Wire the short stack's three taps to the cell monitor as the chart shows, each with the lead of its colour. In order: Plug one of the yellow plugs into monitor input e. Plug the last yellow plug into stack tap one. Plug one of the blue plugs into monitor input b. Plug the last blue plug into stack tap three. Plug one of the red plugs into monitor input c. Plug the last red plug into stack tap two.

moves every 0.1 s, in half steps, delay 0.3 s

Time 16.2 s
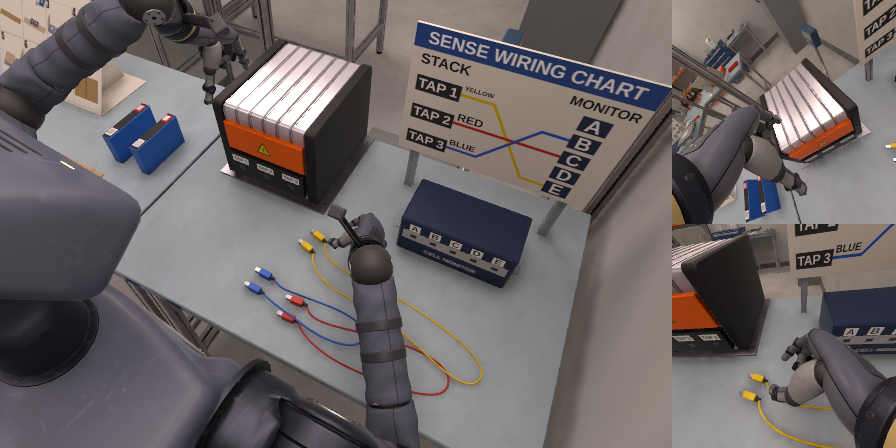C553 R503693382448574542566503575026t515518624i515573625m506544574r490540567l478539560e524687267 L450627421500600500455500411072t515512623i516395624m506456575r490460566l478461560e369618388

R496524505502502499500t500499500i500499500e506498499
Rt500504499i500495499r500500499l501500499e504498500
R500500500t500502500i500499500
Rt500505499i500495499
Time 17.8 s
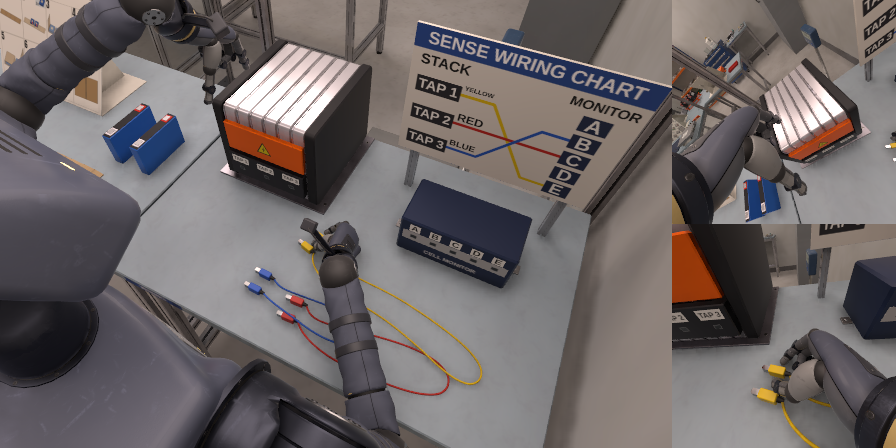C553 R493711391449573546567500574014t516527624i516566625m506544574r490540566l479539560e519688272 L450627421500600500455500411072t515512623i516395624m506456575r490460566l478461560e369618388

Rt499504500i500497500
Rt499504500i500496500
Ri500496500
Rt499504500i500496500
Rt499504500i500496500
Rt499504500i501496500
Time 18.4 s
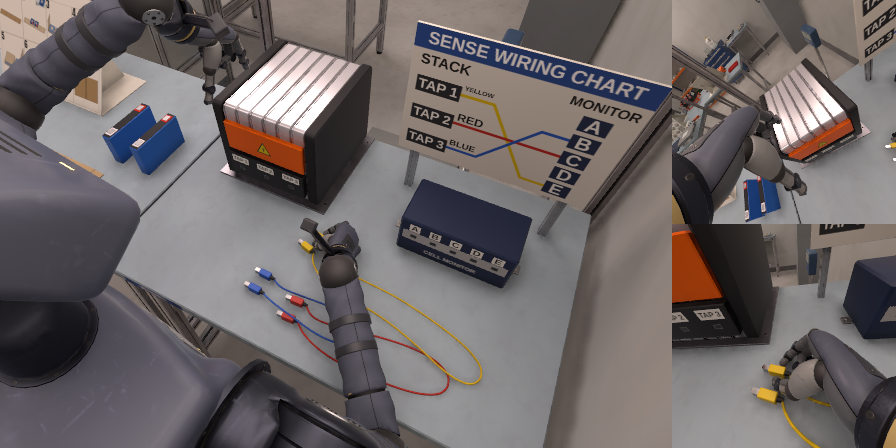C553 R493711391449573546567500574009t516530624i515564625m506544574r490540566l479539560e519688272 L450627421500600500455500411072t515512623i516395624m506456575r490460566l478461560e369618388

Rt499501500i500499500
Rt500506498i501495498m500500499r500500499l500500499
Rt500511496i502490496m500500497r500500497l501500497
Rt500512496i502489496
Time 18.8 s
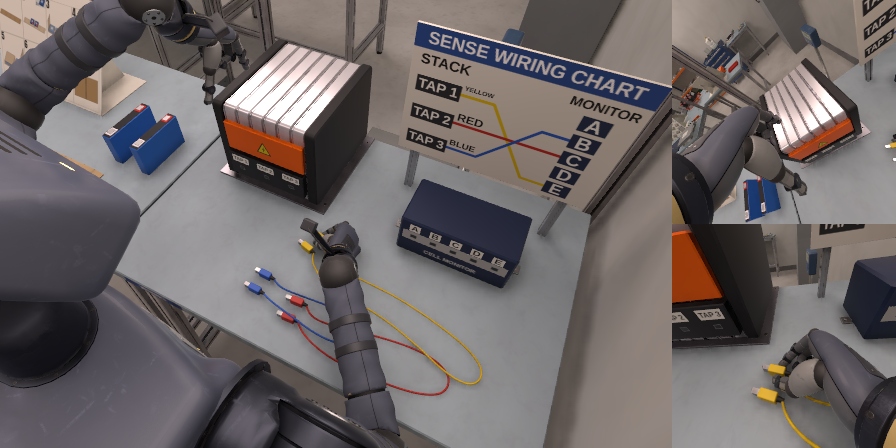C553 R493711390449573546567500574004t516533625i516560626m506544574r490540566l479539560e519688272 L450627421500600500455500411072t515512623i516395624m506456575r490460566l478461560e369618388

Rt499507498i500494498m500500497r500500497
Rt499505499i500495499m500500497r500500497l501500497
Rm500500497
Rm500500497r500500497
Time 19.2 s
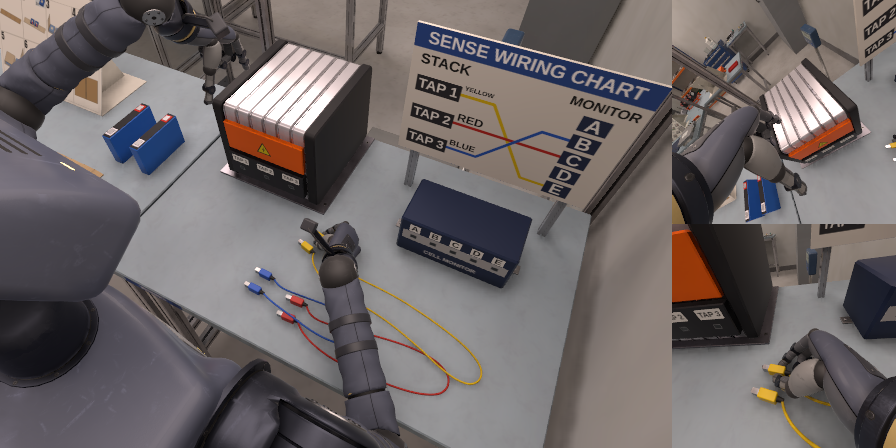C553 R493711391449573546567500574002t516534624i516559625m506544572r490540563l479539557e519688272 L450627421500600500455500411072t515512623i516395624m506456575r490460566l478461560e369618388

Rm500500497r500501498l500501498
R500490500498502501500
R500472500497506502500e503498508
R505452497495512508500i501495498m500500498r500501499l500501499e516492514
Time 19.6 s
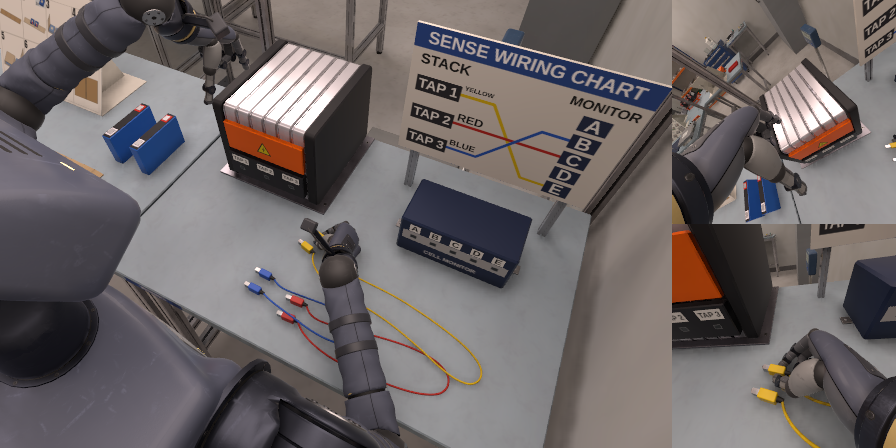C553 R493711391449573546567500574003t516534624i516559625m506544569r490540561l479539555e519688272 L450627421500600500455500411072t515512623i516395624m506456575r490460566l478461560e369618388

R515440491491520512500e514492515
R537446480487526520500t501506498i501494498e506498506
R562470464482532532500t501508498i501493498m500500499r499501498l500501499e507502484
R581490452482536539500t501509497i501491497m500500498e510502468
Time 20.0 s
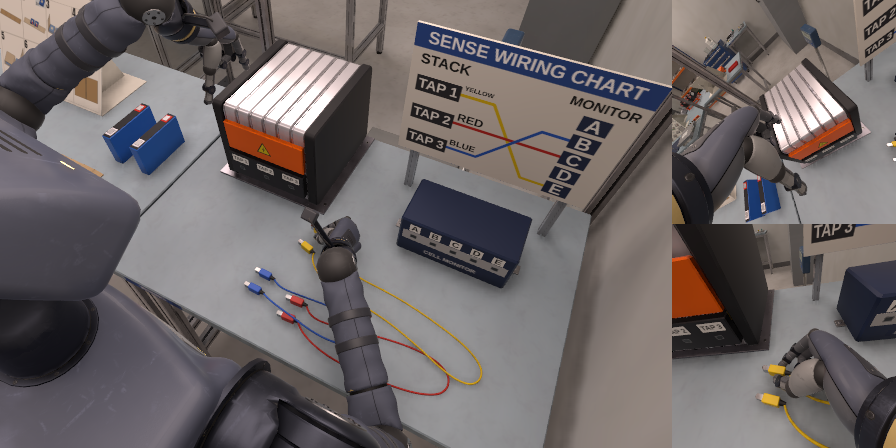C553 R494704390450573547572505569003t515534624i516559625m506544566r490541559l479541553e520687273 L450627421500600500455500411072t515512623i516395624m506456575r490460566l478461560e369618388

R589496447483538541500t501510497i501490497l500501498e512500459
R590498444487538543500t502512496i502489496r500501499e510500459
R588498445490538544500t501513495i502487495r500501499
R588500445491538543500t501510496i502489496m500501499
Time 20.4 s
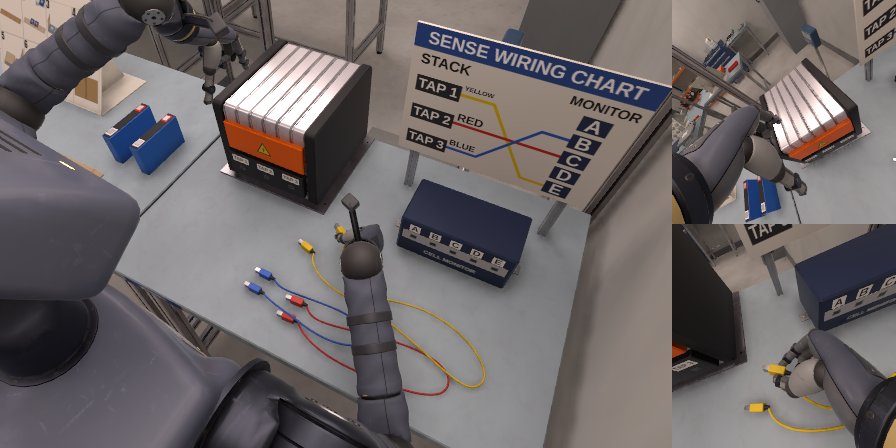C553 R509697382445565552582532547003t516534624i516559625m506544564r490542557l478542552e522687270 L450627421500600500455500411072t515512623i516395624m506456575r490460566l478461560e369618388

R587500446494540544500t501512496i502488496
R587502446497540544500t501508498i501493498
R586502445499540543500t501505499i501496499
R584500446501540544500m500499501r500500501l500499501
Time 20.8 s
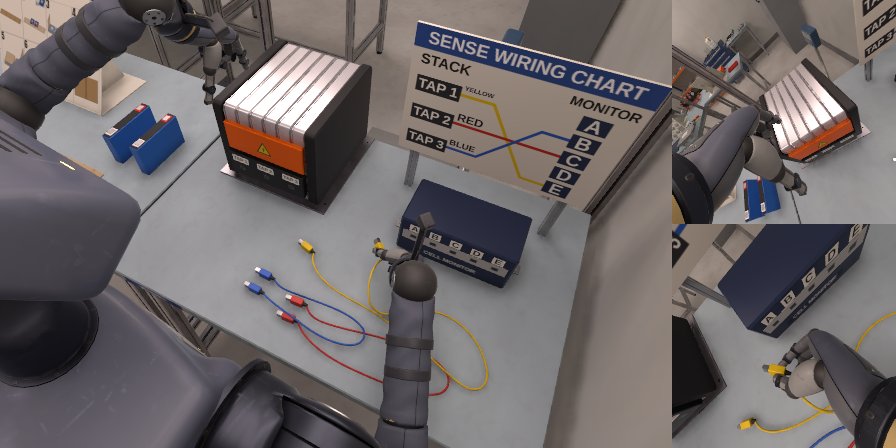C553 R526697371442552562578559523002t516534624i516558625m506545563r490543556l478542551e523688261 L450627421500600500455500411072t515512623i516395624m506456575r490460566l478461560e369618388

R582500447504542545500m500499502
R581500445507542542500t500506498i500494498
R579500446509542541500t500508498i500493498e489502479
R578502451509542541500t501509497i501491497m500500499r500500499
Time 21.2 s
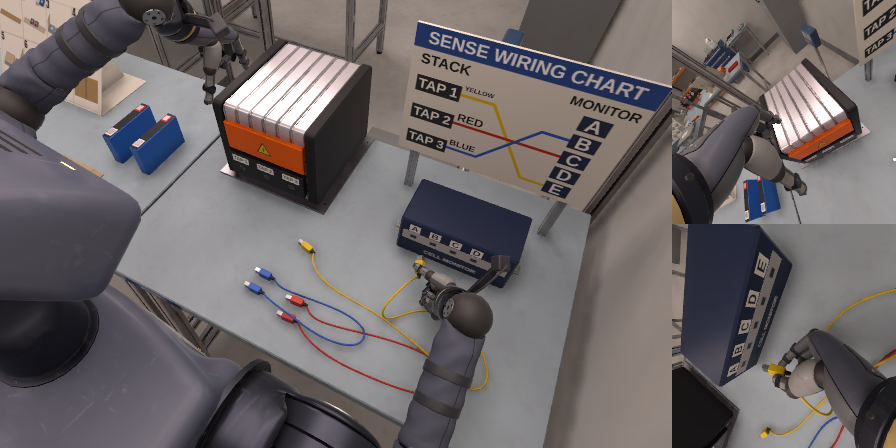C553 R547696358451531581553585499003t516534624i516559625m506545563r490543557l478542551e521688254 L450627421500600500455500411072t515512623i516395624m506456575r490460566l478461560e369618388

R575504458511540540500t501510497i502490497l501501499
R564508482512536538500t501511497i502488496m500501499
R549514514510530531500t501512496i502487495
R534518533509524525500
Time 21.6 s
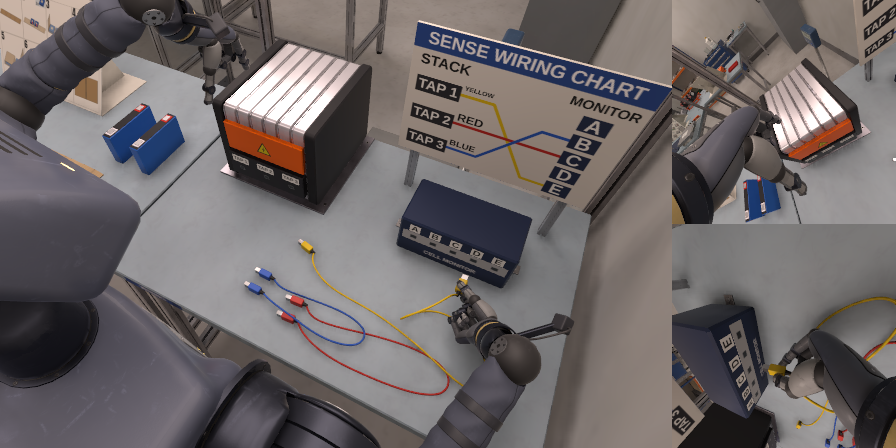C553 R566696347473513595522597493002t516535624i516559625m506544564r490543557l478541552e518689249 L450627421500600500455500411072t515512623i516395624m506456575r490460566l478461560e369618388

R522516536504516518500t501513496i502487495e503500531
R511510526502510511500t501511497i502489497m500500499e510498513
R504504510t501507498i501493498
R500500500501500502500t501505499i501495499m500499500
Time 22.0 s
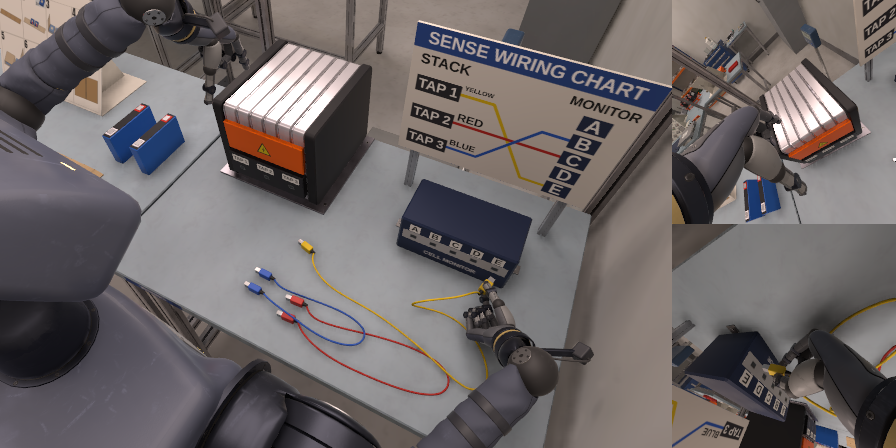C553 R577698351492501600498600499002t516535624i516558625m507545563r490543556l478542551e517689256 L450627421500600500455500411072t515512623i516395624m506456575r490460566l478461560e369618388

Ri501494498m500499502r500500501l500499501
hold
hold
R502500503502500496500
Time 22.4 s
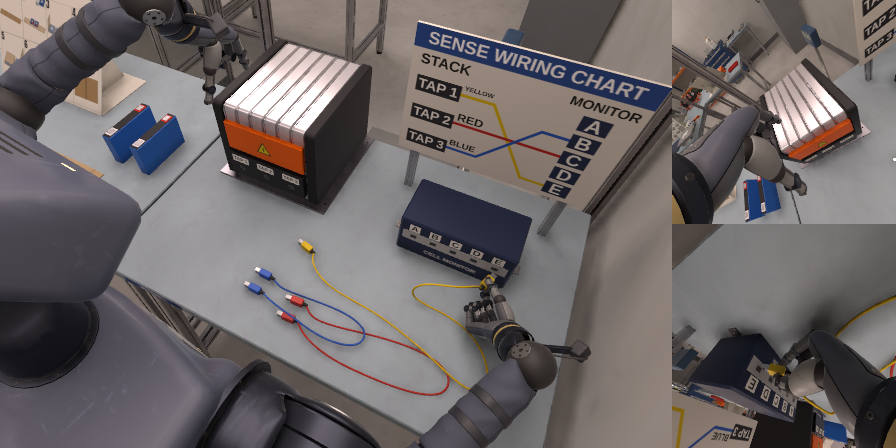C553 R578699353495500600494600500003t516534624i516559625m507545562r490543556l478542551e518689258 L450627421500600500455500411072t515512623i516395624m506456575r490460566l478461560e369618388

R504500507506500494500
R504500510506500494500
R504500510504500495500
R503502508
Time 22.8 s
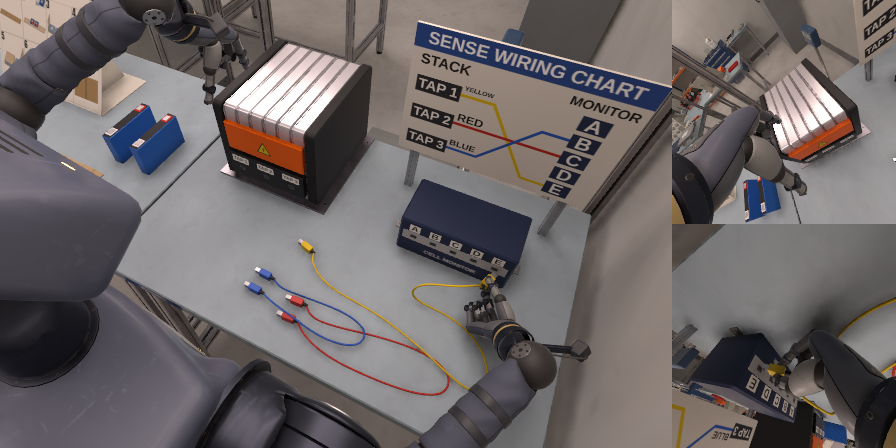C553 R578699353494499600496600501003t517534624i516559625m507544564r490543557l478541552e518689258 L450627421500600500455500411072t515512623i516395624m506456575r490460566l478461560e369618388

R504500507
R501500506
R498500504
R498498504501496502500
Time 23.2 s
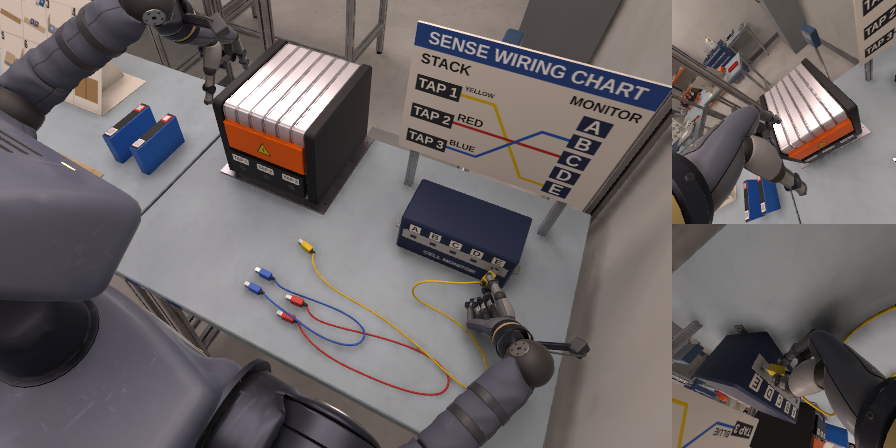C553 R579699355494496600499600503003t517534624i516559625m507544564r490543557l478541552e518689259 L450627421500600500455500411072t515512623i516395624m506456575r490460566l478461560e369618388

R500498504499492503500
R507500503499486506500
R511500503500482507500t500507498m500500501l501500501
R513500502498492508500t501508498i501492498m500501500l501500500
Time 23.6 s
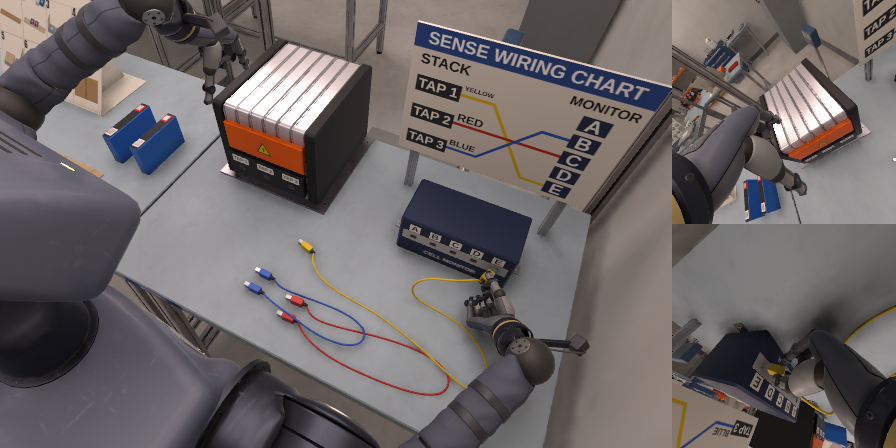C553 R578699356492496600498600504003t517534624i516559625m507544564r490543557l478541552e518689260 L450627421500600500455500411072t515512623i516395624m506456575r490460566l478461560e369618388

R511498503496506509500t502510497i501491497m500501499r500500499
R507498500495516508500t502508498i501492498l500501499
R506496501495522503500t504509498i502490497m500500499
R507498503494524499500t505510497i502489496m500500499
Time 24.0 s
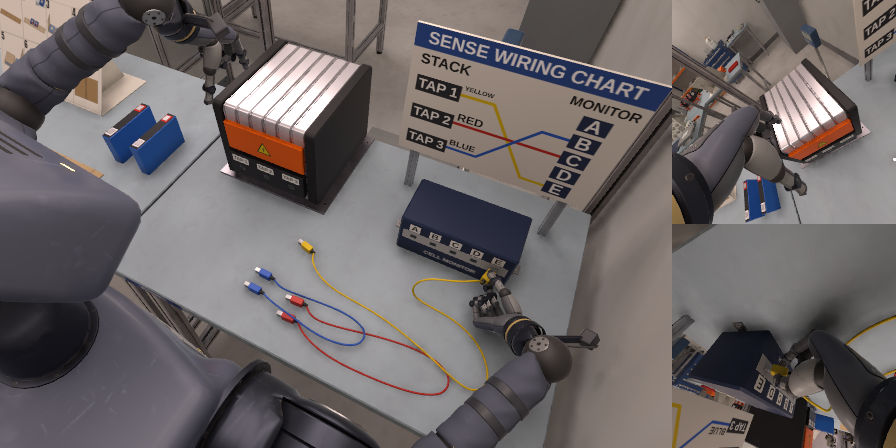C553 R580699357485497599492600502003t515534624i516559625m507545565r490543558l479541552e525687261 L450627421500600500455500411072t515512623i516395624m506456575r490460566l478461560e369618388

R502500503495524496500t504512496i502487495r500501499
R502498503496522493500t504513496i502486495e481506488
R500498504495520492500e492502479
hold
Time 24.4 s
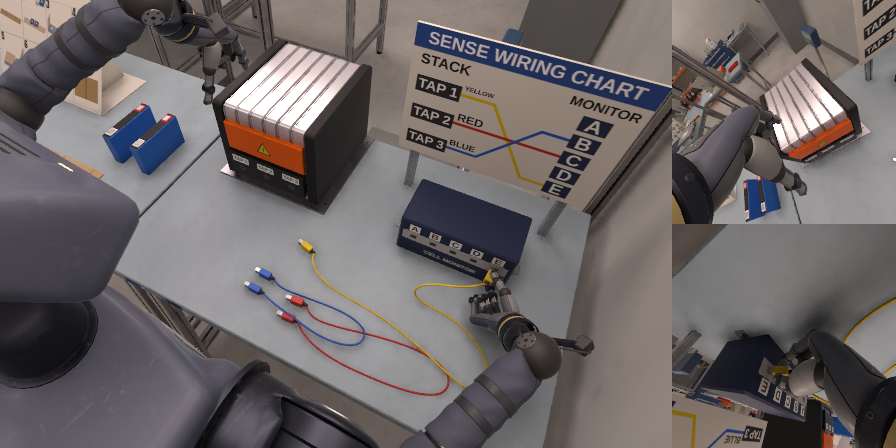C553 R581699357498500600490599500002t515535624i516559626m507545563r490543557l478542551e521688261 L450627421500600500455500411072t515512623i516395624m506456575r490460566l478461560e369618388

R502500503501504497500
hold
hold
R502498503500500500500
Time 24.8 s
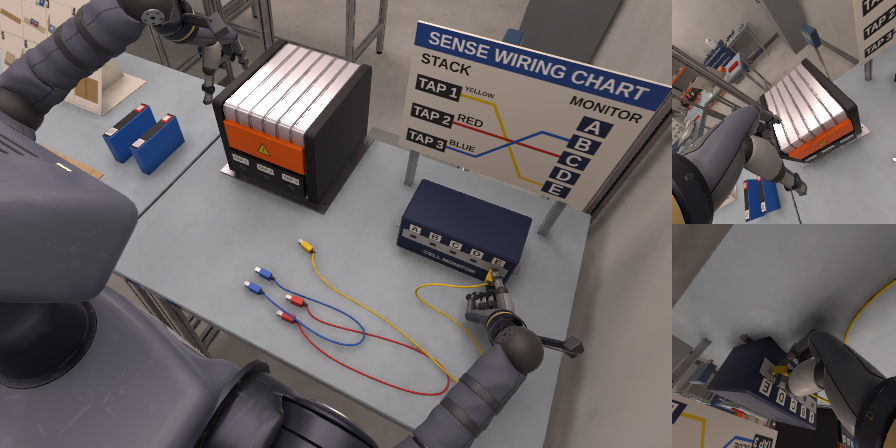C553 R581699357511503599495600497002t516535624i516559625m507545563r490543556l478542551e518689259 L450627421500600500455500411072t515512623i516395624m506456575r490460566l478461560e369618388

R508498505499494506500t504521492i504479491r500499500
R513498506499488510500t505528487i506472486
R514500510501490509500
R512498511501496509500t504528487i504470485
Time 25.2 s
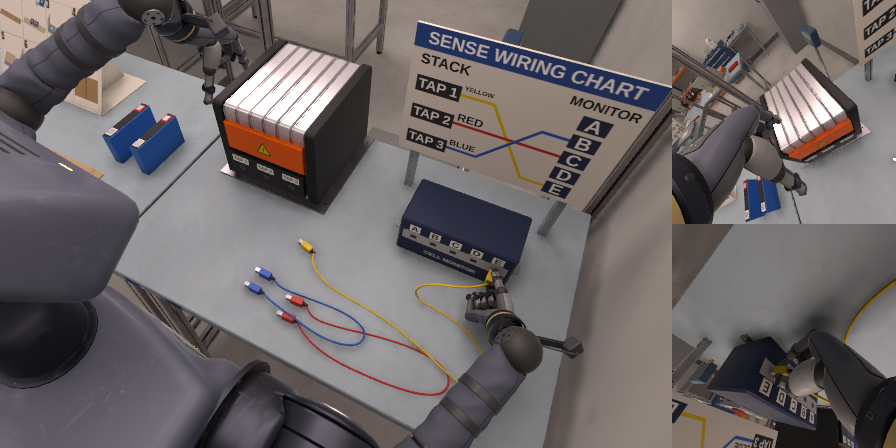C553 R581699357511503599495600497002t516535624i516559625m507545563r490543556l478542551e518689259 L450627421500600500455500411072t515512623i516395624m506456575r490460566l478461560e369618388

R508496514501500509500i506471486r499501499
R509496518501502506500t507528488
R508496521500502504500
R508496521500500504500
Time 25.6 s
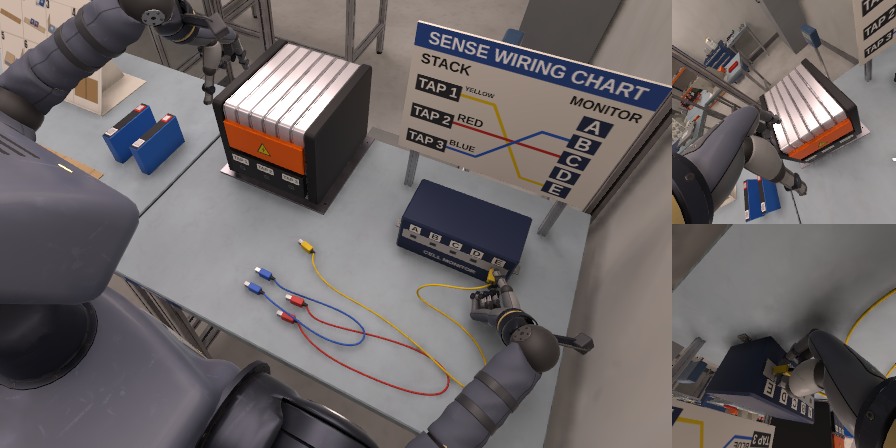C553 R583699358505504600487599497000t514536623i516559625m507545563r490543556l478542551e523688260 L450627420500600500455500411072t515512623i516395624m506456575r490460566l478461560e369618388

R507498519502500503500t505528487
R507498515
hold
hold
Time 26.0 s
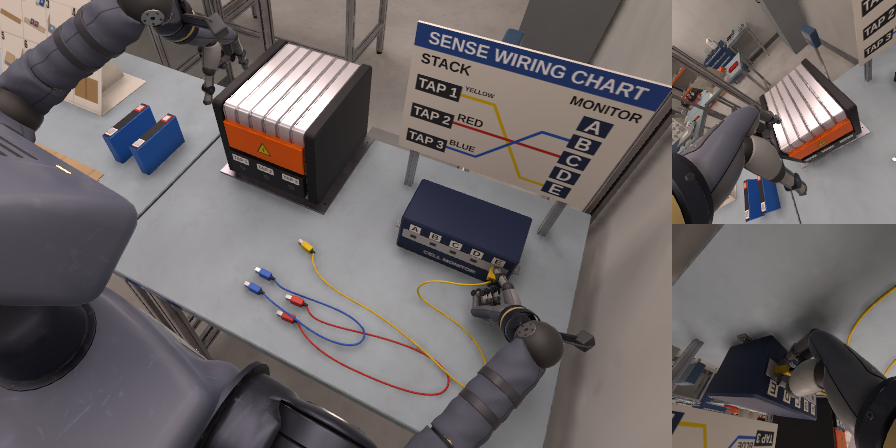C553 R583699359505504600483598496000t514537623i516559625m507545563r489543556l478542551e524687262 L450627420500600500455500411072t515512623i516395624m506456575r490460566l478461560e369618388

hold
R502496511t505523490i505474488
R500496504t504516494i504481493
R499498503t501506498i501493498
R498498501t499499500i499501500
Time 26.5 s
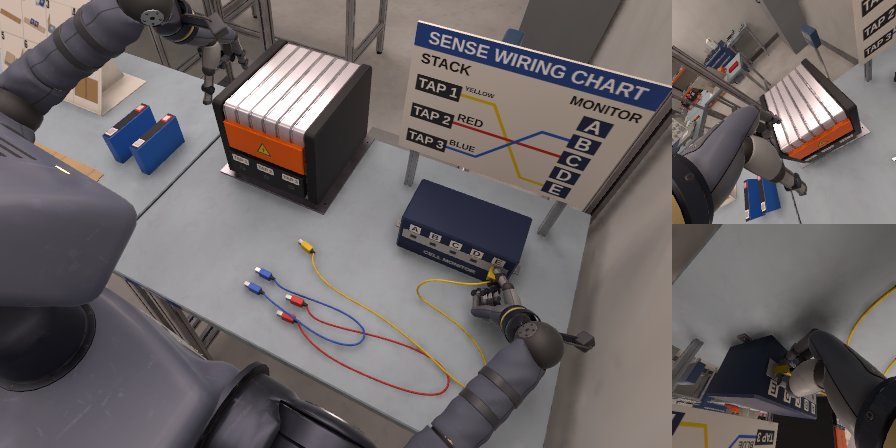C553 R583699359505504600483598497000t513537623i516559625m507545563r489543556l478542551e524687263 L450627420500600500455500411072t515512623i516395624m506456575r490460566l478461560e369618388

R500498500500500500500t499498500i498502500
Rt499497500i499502500
Rt499496500i499503500
R498498501t500493500i499506499m500498503r500498503l501498503
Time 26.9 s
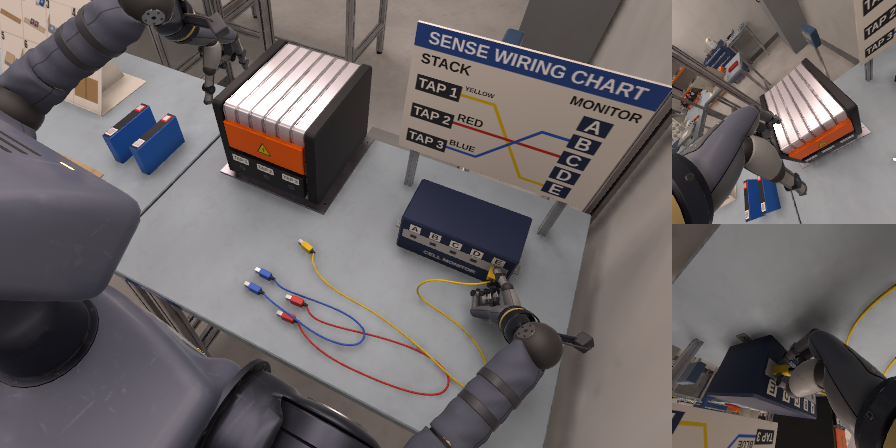C553 R583698359505504600483598497003t514535624i516561626m507545563r489543556l478542551e524687262 L450627421500600500455500411072t515512623i516395624m506456575r490460566l478461560e369618388

Rt501494500m500499503r500499503l500499503
R500500496t502497501i500501500m500499508r500498506l501498505
R499500475m500500505r500499503l500499503
R498496454501498497500r500500502l500500502
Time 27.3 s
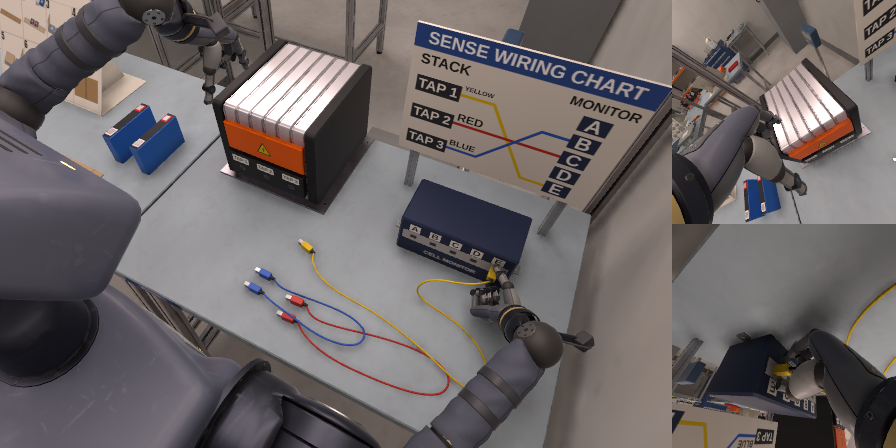C553 R583698359505504600483598497008t513531624i515564626m507545563r489543556l478542552e524687262 L450627421500600500455500411072t515512623i516395624m506456575r490460566l478461560e369618388

R495478447498492482500m500500502r501498503l500500502
R493460450495484465500
R481452462490474454500m499500502r500499503
R469452477490464450500m499500502r500500502l500500502e527482445
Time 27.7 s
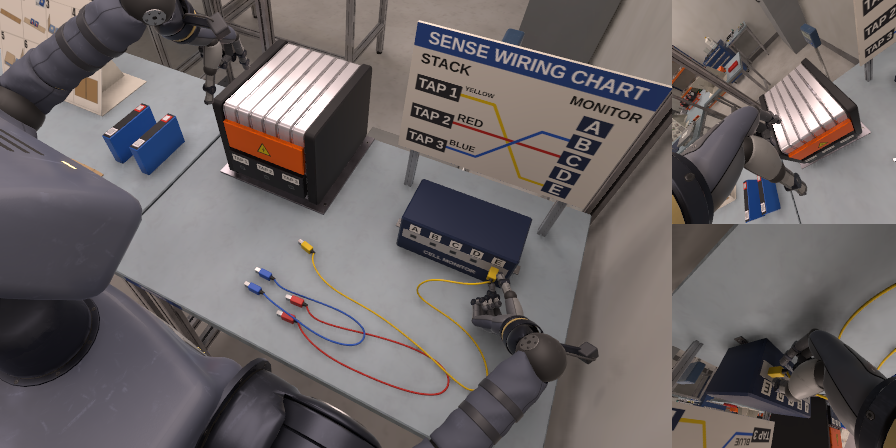C553 R582697352504504600485599497012t515528625i515566626m507543570r490541561l478540556e523688258 L450627421500600500455500411072t515512623i516395624m506456575r490460566l478461560e369618388

R450468498488456454500m500500502
R432484519486450459500m500500502l501500501
R420494531487448463500l501499501
R416500536485448465500
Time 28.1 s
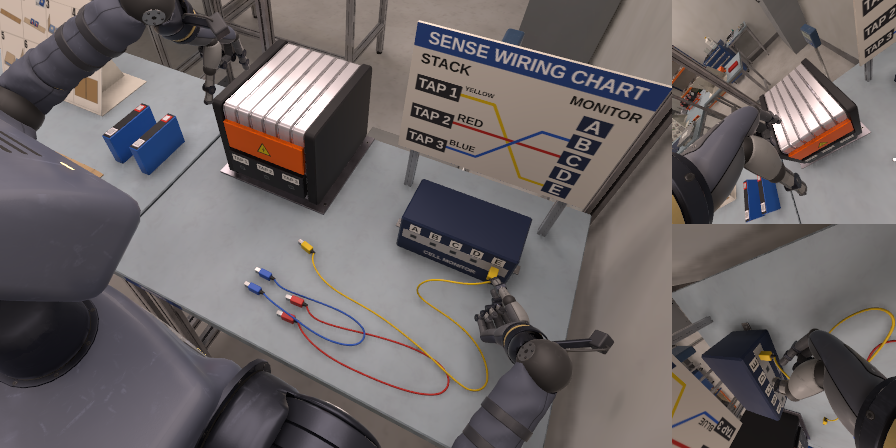C553 R576688345484513598521597491011t515528625i515566626m506543572r490540565l478540558e526685246 L450627421500600500455500411072t515512623i516395624m506456575r490460566l478461560e369618388

R414502537485450465500
R414500537487450463500
R413500538488450462500
R411502539488452462500m500500501
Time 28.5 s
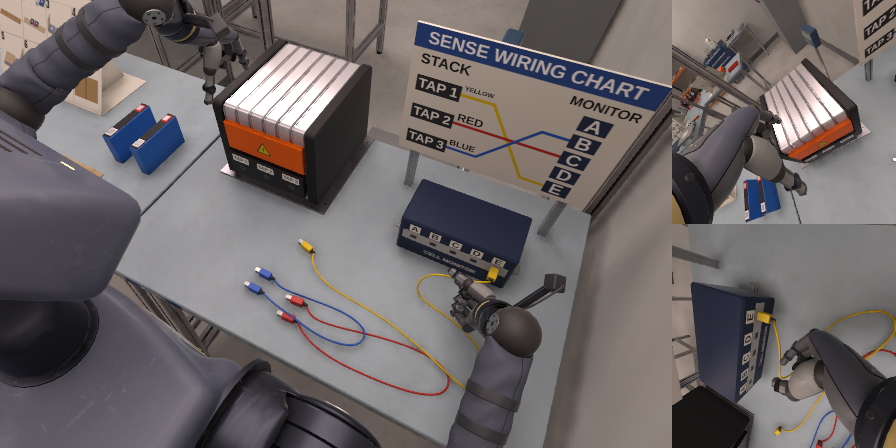C553 R557688352455532583551586495011t515528625i515566626m506543573r490540566l479539560e533682245 L450627421500600500455500411072t515512623i516395624m506456575r490460566l478461560e369618388

R409500540490452461500
R407500539492452460500
R405500540495454458500
R402500540498454459500
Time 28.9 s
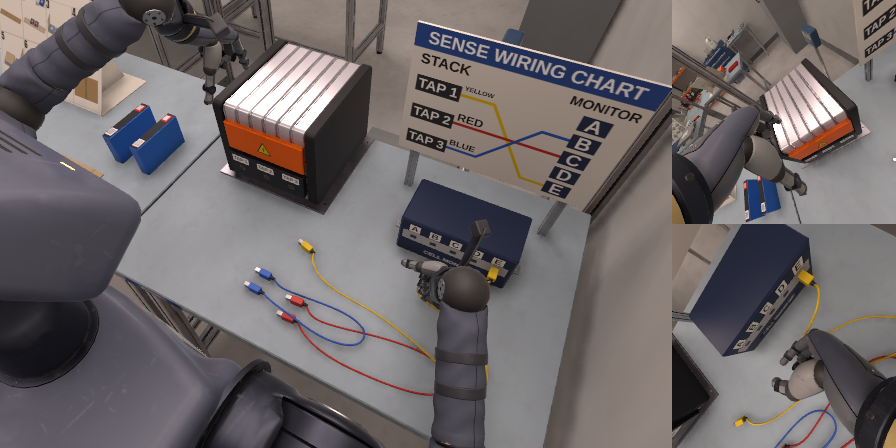C553 R537689359440555559573568511011t515528625i515566626m506543574r490540566l479539560e539679253 L450627421500600500455500411072t515512623i516395624m506456575r490460566l478461560e369618388

R401502538498456459500
R401504538500458458500
R403506537504458457500e483494572
R408514534507460458500e481492561
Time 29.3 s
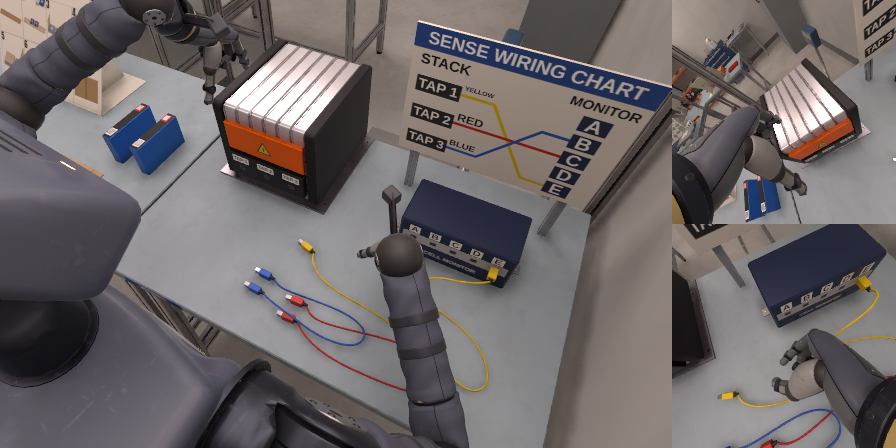C553 R516690367444575535582543537011t515528625i515566626m506543574r490540566l479539560e541678268 L450627421500600500455500411072t515512623i516395624m506456575r490460566l478461560e369618388

R428530528507466462500e480496540
R450544522507472470500e485500521
R469546515507480477500
R485540509507486484500
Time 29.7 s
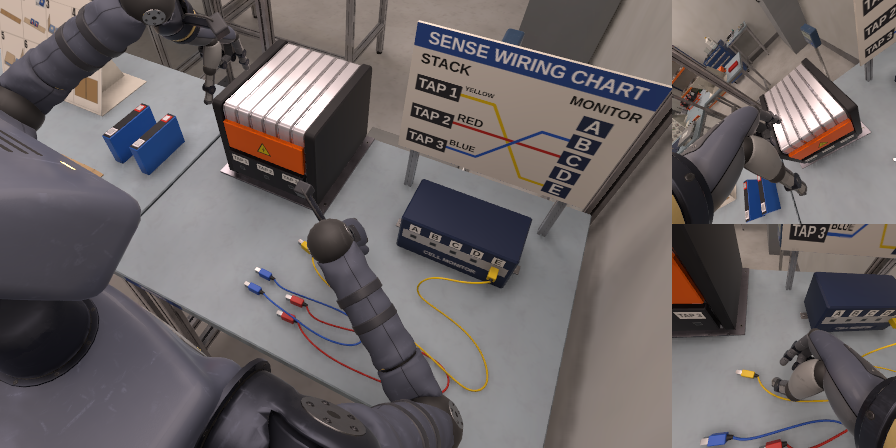C553 R496693374463590523576515563011t515528625i515566626m506543574r490540566l479539560e537677283 L450627421500600500455500411072t515512623i516395624m506456575r490460566l478461560e369618388

R493524504
R498508501502498499500
R500500500
hold
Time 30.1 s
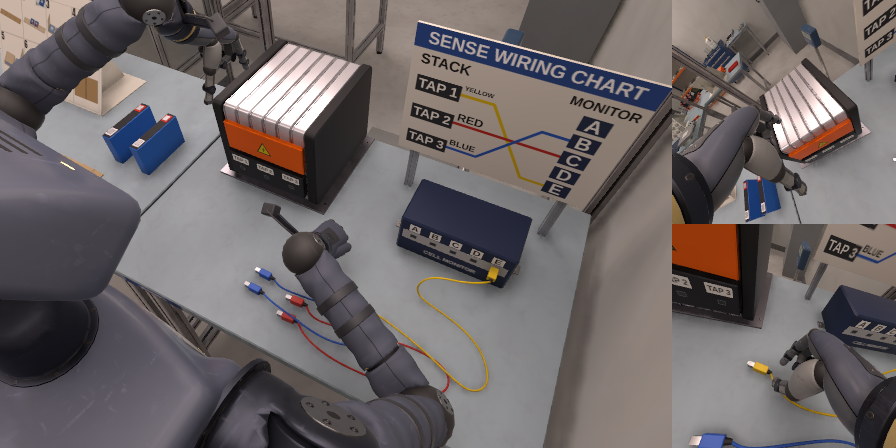C553 R491702378475594523568500574011t515528625i515566626m506543574r490540566l479539560e534678286 L450627421500600500455500411072t515512623i516395624m506456575r490460566l478461560e369618388

R498500501
R491504512
R483510525
R477520528
R480530524
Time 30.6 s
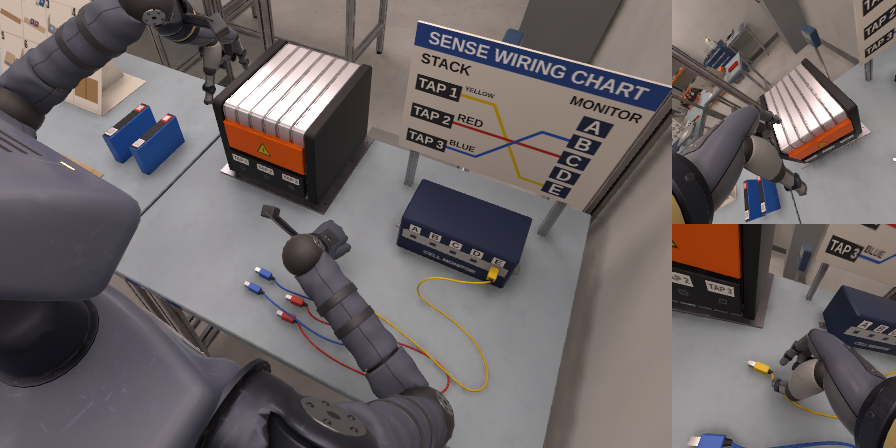C553 R490703378475594523567500574011t515528625i515566626m506543574r490540566l479539560e534678286 L450627421500600500455500411072t515512623i516395624m506456575r490460566l478461560e369618388

R486530516
R492524505t500505500i500495500
R498514501i500494500
Rt500501500i500498500
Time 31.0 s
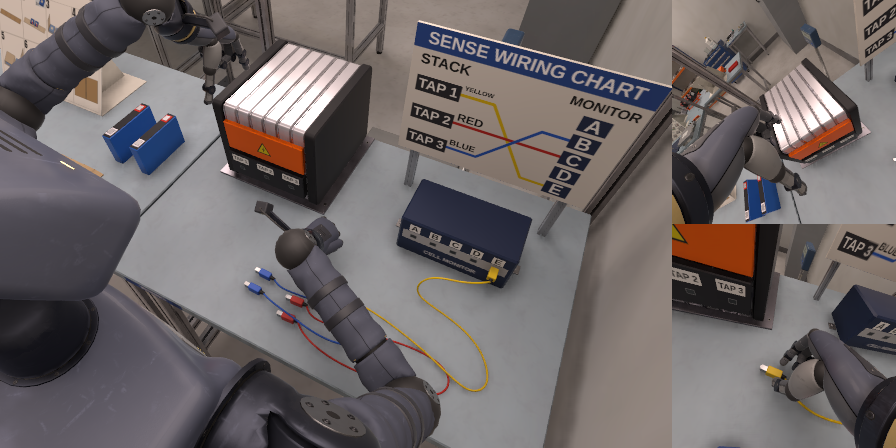C553 R486707383475594523567500574011t515528625i515566626m506543574r490540566l479539560e529679289 L450627421500600500455500411072t515512623i516395624m506456575r490460566l478461560e369618388

Rt500506498i501494498m500500499r500501500l500500499
R501500497500498500500t500502500i500498500m500501500l500501500
R502498499500488500500i500499500
R501494502500476500500t500501500i500498500e533484501
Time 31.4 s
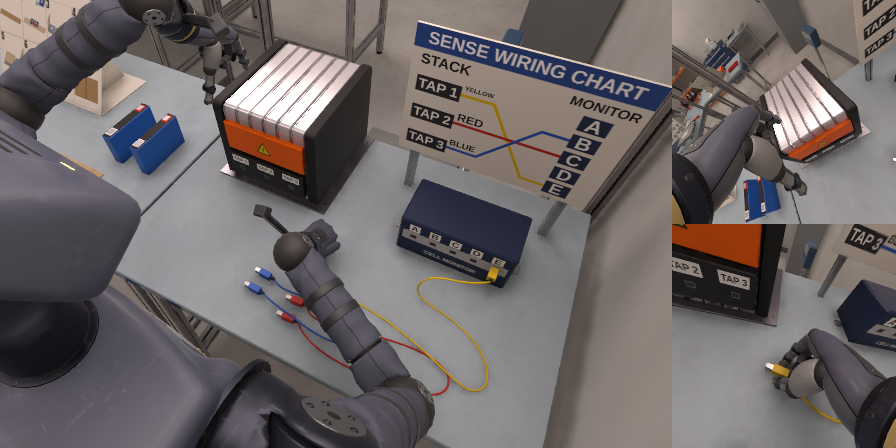C553 R485710384475594523567500574005t515532625i515561626m506543574r490540566l479539560e527679289 L450627421500600500455500411072t515512623i516395624m506456575r490460566l478461560e369618388

R501492502500462500500t501506498i501493498m500500498r500500498l500500498
R504490502500452500500i501493497m500500497r500500497
R503490501500442500500i501493498m500500497l501500497
R499492498500436500500t500505499i501495499m500500497r500500497
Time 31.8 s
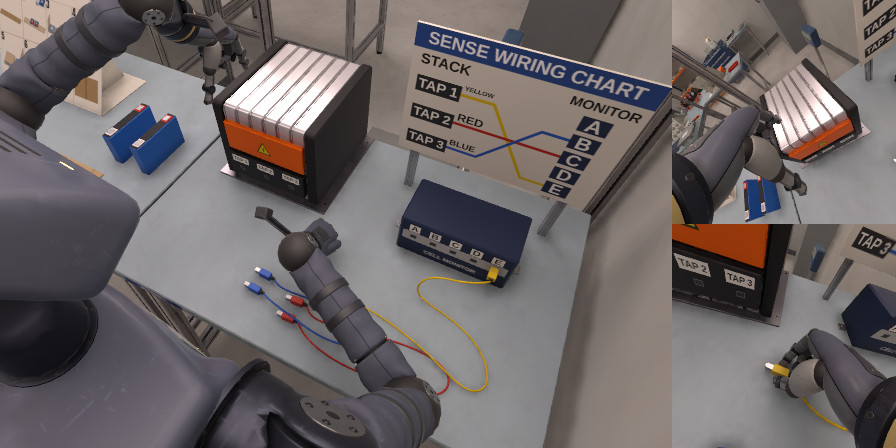C553 R485710384473594521560500580004t515533625i515560626m506544574r490540566l479540560e531678289 L450627421500600500455500411072t515512623i516395624m506456575r490460566l478461560e369618388

R496494493498432501500t500509498i501492498m500500497r500500497l501500498
R496496490499432503500t501511497i502490497m500500497l500500498e550444521
R495496489501432502500t501508498i501493498m500500497r500500497l500500498
R494498487500432500500t501506498i501495498m500500497l500500498
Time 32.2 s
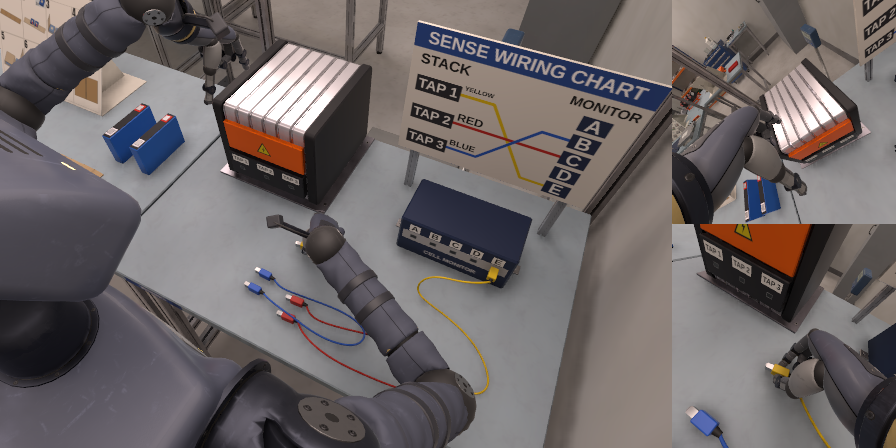C553 R485708384467594508522500597003t515534624i516559625m506544571r491540563l479540557e542670290 L450627421500600500455500411072t515512623i516395624m506456575r490460566l478461560e369618388

R493498485498430501500t500504499i500496499m500500497r499501498l500501498
R491498485499430503500t500503499i500497499m500500499r499501500l500501500
R489498486501430502500t500502499i500497499m500500502r499501502l500500501
R488498484501430502500i500498499m500499503r500500503l500499502
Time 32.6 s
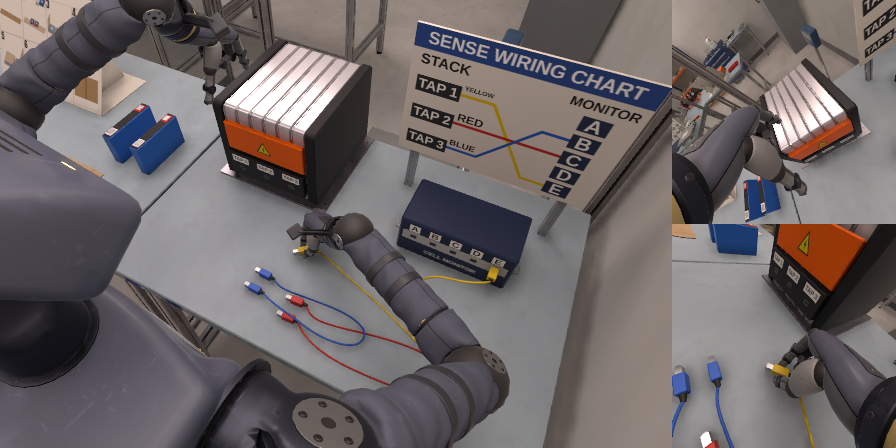C553 R484708381468594490471501596003t515534624i516559625m507544567r491540559l479540554e551659295 L450627421500600500455500411072t515512623i516395624m506456575r490460566l478461560e369618388

R488498484500432500500t500502500m500499503r500500503l500499502
R488498484500432500500t501505499i501496499m500500502
R488500484500432500500t501509498i501492498m500501500r500501500l501500500
R489500483500432500500t501510497i502491497m500500497r500500497l501501498
